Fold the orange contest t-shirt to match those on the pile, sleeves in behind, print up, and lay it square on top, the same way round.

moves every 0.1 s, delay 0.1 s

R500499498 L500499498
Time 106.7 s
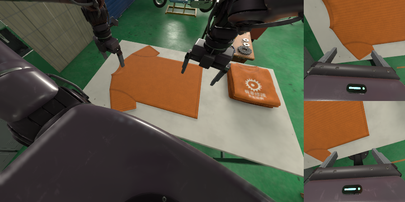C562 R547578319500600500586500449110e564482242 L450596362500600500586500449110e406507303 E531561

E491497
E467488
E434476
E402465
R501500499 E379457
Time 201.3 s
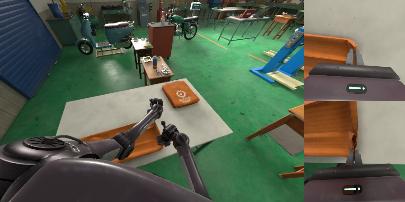C549 R519687311486599503594512531004e549625225 L502687362486599503594512532007e468617284 E520549

R490476496505500498500 L491475496505500498500
R490475495505500497500 L490475495505501497500
R490474495505501497500 L489474495505501497500
R488474495505501498500 L488474495505500498500
R486474495505500498500 L487473495505500499500
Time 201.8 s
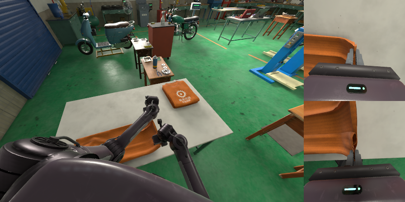C549 R513674309491599513595505531004e551626221 L496674360491599513595504531007e457622278 E520549

R486474495505500498500 L486474495505500499500
R486474495505500499500 L485475495505501499500
R486475494504501500500 L485476494504501499500
R485476494504501499500 L485476494504500499500
R485478494504500499500 L485477494504500500500
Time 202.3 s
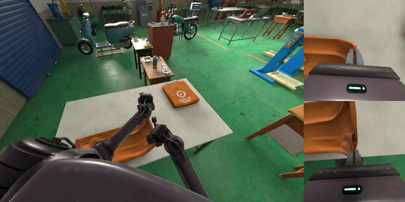C549 R505660307493597521595500531004e553626220 L489660357494597522595499531007e445623275 E520549

R486480494504500499500 L485479494504501500500
R486481494504501500500 L486481494503501499500
R487482494503500500500 L487482494503500499500
R488484495502500499500 L489484495503500500500
R489486496502500499500 L489486496502500500500
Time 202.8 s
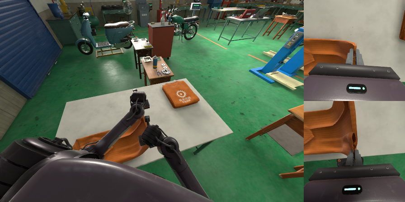C549 R497649304494596528595497530004e555626224 L481649355495596528595496530007e435622272 E520549

R492489496503500500500 L491489497502500500500
R494491496 L494491497502500500500
R497495497501500500500 L497494497
hold
hold
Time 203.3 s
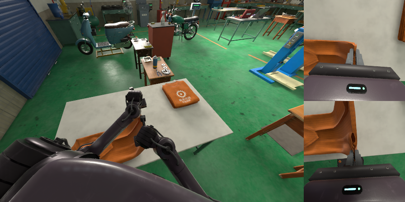C549 R494645303495595531595495530004e554626227 L477645354495595531595495530007e431622271 E520549

hold
R500499499
B498502500
B493509500
B486518500
B480526500
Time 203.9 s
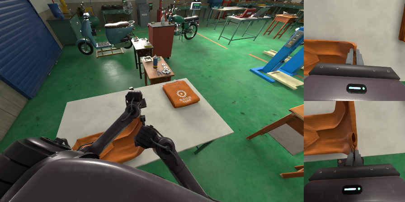C549 R493645303495595531595496530004e553625227 L476645353495595531595496530007e430621270 E520549

B474533500
B468540500
B464545500
B462549500
B460551499
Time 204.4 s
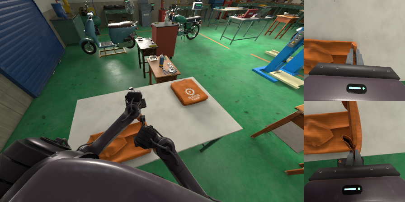C549 R493645303495595531595495530004e557626228 L477645353495595531595495530007e433621271 E520549

B459551499
B459551500
B461549500
B465545500
B469540500
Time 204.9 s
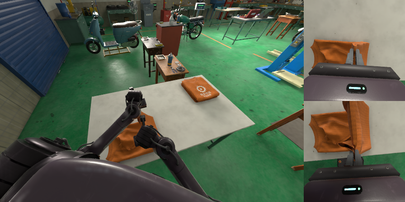C549 R494645303495595531595495530004e558626228 L477645354495595531595495530007e435622272 E520549

B473534500
B478527500
B485519500
B492511500
hold
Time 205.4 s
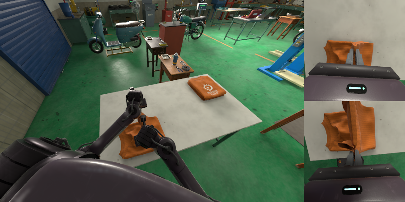C549 R495645303495595531595495530004e557626227 L478645354495595531595495530007e433622272 E520549

hold
hold
hold
hold
hold
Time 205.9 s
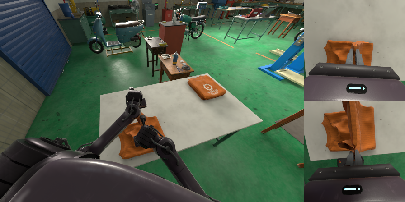C549 R493645303495595531595495530004e554626226 L477645353495595531595495530007e430621270 E520549

hold
hold
hold
hold
hold
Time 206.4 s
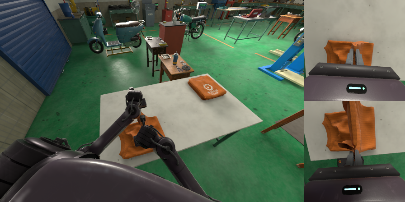C549 R493645303495595531595495530004e554626227 L477645354495595531595495530007e431622270 E520549

R501499499 L501499499 B499500500
R503499501 L502499500 B498501500
R504499502 L505499502 B496503500
R505500502 L506499503 B494504500
R507500503 L506499504 B492505500
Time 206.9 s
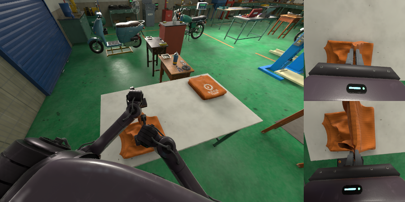C549 R494645304495595531595495530004e554626227 L478645355495595531595495530007e432621271 E520549

R509499504 L508499504 B491505500
R510499506 L510498505 B490506500
R511499507 L512499506 B489507500
R512499507 L512499508 B488508499
R511499507 L511499508 B487508499
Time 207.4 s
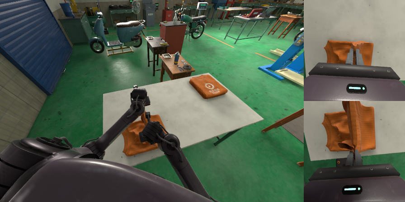C549 R499645308495595531595495530004e554626227 L483645358495595531595495530007e436621276 E520549

R512499508 L512499508 B487508500
R513500508 L513499508 B487508500
R513500508 L513498508 B487508500
R513499508 L513498508 B487508500
R512499508 L512499507 B487508500
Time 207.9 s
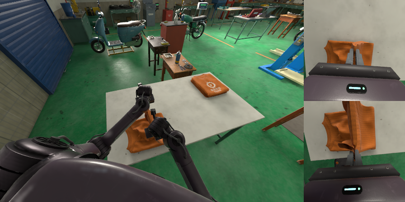C549 R506645313495595531595495530004e554626226 L489645364495595531595495530007e442620281 E520549

R511499507 L511499507 B488508500
R510499506 L510499506 B489507500
R509499506 L509499506 B490506499
R509499505 L508499505 B491505499
R507499503 L507499503 B493504500
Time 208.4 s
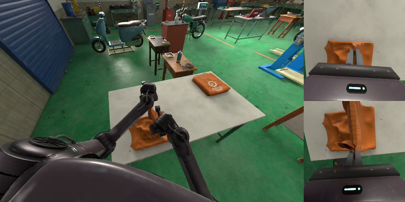C549 R511645318495595531595495530004e553625227 L495645368495595531595495530007e447619285 E520549

R506499502 L506499502 B495503500
R504499502 L504499501 B497502500
B498501500
R503500500 L502499501 B499501500
R505499500 L505498501 B498503500
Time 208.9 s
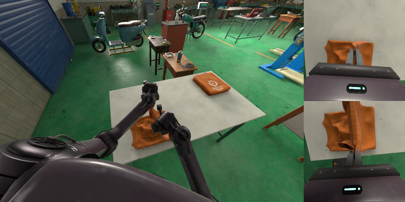C549 R513645319495595531595495530004e552625227 L497645369495595531595495530007e448618286 E520549

R508499501 L507498501 B496506500
R509499501 L508499501 B494508500
R509499501 L509499502 B492509500
R510499502 L511499502 B492510500
R510499502 L511499501 B493509500
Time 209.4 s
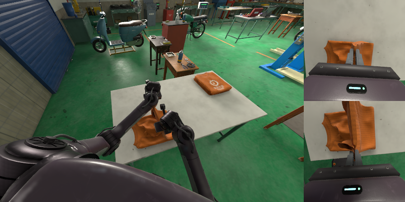C549 R518645320495595531595495530004e552625226 L501645371495595531595495530007e452617288 E520549

R509500502 L509499502 B494507500
R507500502 L507499502 B496505500
hold
R502499499
hold
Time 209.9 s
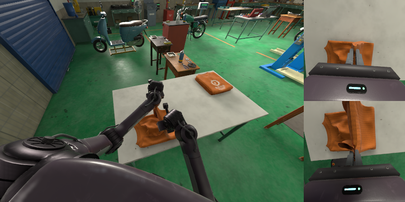C549 R521645322495595531595495530004e551625226 L505645372495595531595495530007e454616290 E520549

L501499498
hold
hold
hold
hold
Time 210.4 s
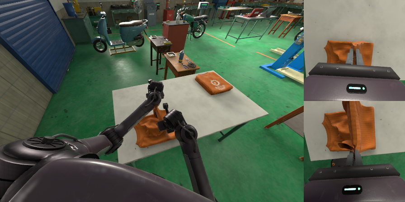C549 R521645322495595531595495530004e551625226 L504645372495595531595495530007e454616289 E520549

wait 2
R502499499 L502499499 B499501500
R504499500 L504499500 B498503500
R504499500 L504499500 B497504500
hold
L500498499
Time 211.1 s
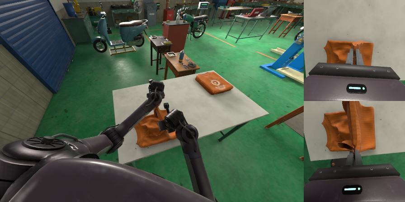C549 R522645322495595531595495530004e550625226 L506645372495595531595495530007e454616290 E520549

hold
hold
hold
hold
hold
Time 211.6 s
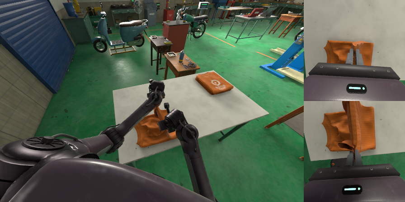C549 R522645322495595531595495530004e550625226 L506645373495595531595495530007e455616290 E520549

hold
hold
hold
hold
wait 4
R496502499501501498500 L497502498501501498500
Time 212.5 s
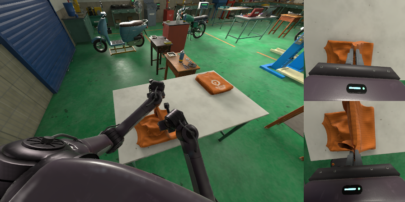C549 R522645322495595531595495530004e550625226 L506645373495595531595495530007e455616290 E520549

R492505498502501496500 L493506498502502496500
R489509497504502494500 L489509497503502494500
R487511497504503493500 L487510497505502492500
R487512497504503492500 L486512497505503492500
R486511497504502492500 L486512497504503493500
